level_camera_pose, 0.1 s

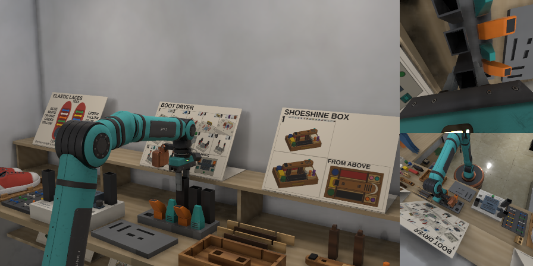R -67 531 1634, 0 100 0, -57 0 -82, 33. Camera 1461, 0 19 98, 100 0 0
R483633658500600500443500418033

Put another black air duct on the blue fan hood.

R483623658500600500443500418000
